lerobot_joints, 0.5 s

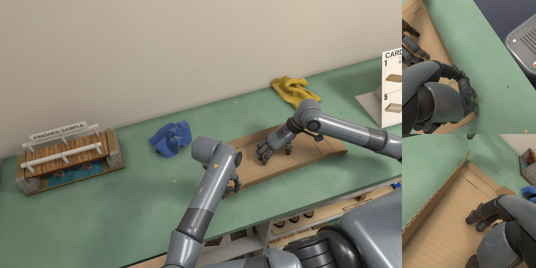R joints 35 33 -40 105 69 -72 -31, 517 -2 17, 2 2 -100, 8 100 3, 89, tips 17 -6 124, 28 99 125, 6 99 125, -17 99 121. L joints 21 75 -20 129 89 -87 -38, 432 270 98, -1 38 -92, -4 92 38, 0, tips 35 -77 94, 30 -110 120, 6 -40 65, -13 -37 60. Torso joints 656. Camera -50 464 1027, 60 -19 -77, -38 -92 -7
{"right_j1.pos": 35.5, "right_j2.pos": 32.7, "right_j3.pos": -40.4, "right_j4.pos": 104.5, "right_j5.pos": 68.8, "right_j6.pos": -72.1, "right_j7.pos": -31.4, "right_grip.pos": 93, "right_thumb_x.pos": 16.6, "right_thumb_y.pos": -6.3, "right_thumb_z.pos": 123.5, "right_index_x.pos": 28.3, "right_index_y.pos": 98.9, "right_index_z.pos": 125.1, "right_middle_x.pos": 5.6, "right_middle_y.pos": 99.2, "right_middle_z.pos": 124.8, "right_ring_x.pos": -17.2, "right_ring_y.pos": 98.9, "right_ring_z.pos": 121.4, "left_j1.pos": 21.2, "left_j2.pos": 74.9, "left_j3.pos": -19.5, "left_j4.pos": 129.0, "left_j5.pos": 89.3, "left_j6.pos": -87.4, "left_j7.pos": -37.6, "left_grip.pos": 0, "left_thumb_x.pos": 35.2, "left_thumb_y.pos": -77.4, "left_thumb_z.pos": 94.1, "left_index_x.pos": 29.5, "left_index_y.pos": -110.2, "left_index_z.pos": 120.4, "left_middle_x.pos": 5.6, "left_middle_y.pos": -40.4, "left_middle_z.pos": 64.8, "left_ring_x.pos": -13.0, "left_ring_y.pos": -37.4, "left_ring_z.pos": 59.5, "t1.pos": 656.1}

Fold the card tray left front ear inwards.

{"right_j1.pos": 35.1, "right_j2.pos": 32.0, "right_j3.pos": -41.1, "right_j4.pos": 101.8, "right_j5.pos": 69.2, "right_j6.pos": -71.2, "right_j7.pos": -33.6, "right_grip.pos": 77, "right_thumb_x.pos": 13.7, "right_thumb_y.pos": 3.9, "right_thumb_z.pos": 124.8, "right_index_x.pos": 28.4, "right_index_y.pos": 98.8, "right_index_z.pos": 125.2, "right_middle_x.pos": 5.6, "right_middle_y.pos": 96.1, "right_middle_z.pos": 125.6, "right_ring_x.pos": -17.0, "right_ring_y.pos": 98.5, "right_ring_z.pos": 121.0, "left_j1.pos": 21.8, "left_j2.pos": 74.4, "left_j3.pos": -20.1, "left_j4.pos": 128.3, "left_j5.pos": 89.3, "left_j6.pos": -87.9, "left_j7.pos": -37.7, "left_grip.pos": 0, "left_thumb_x.pos": 35.1, "left_thumb_y.pos": -77.4, "left_thumb_z.pos": 94.0, "left_index_x.pos": 29.5, "left_index_y.pos": -110.2, "left_index_z.pos": 120.0, "left_middle_x.pos": 5.6, "left_middle_y.pos": -39.7, "left_middle_z.pos": 65.4, "left_ring_x.pos": -12.6, "left_ring_y.pos": -36.8, "left_ring_z.pos": 60.1, "t1.pos": 654.9}
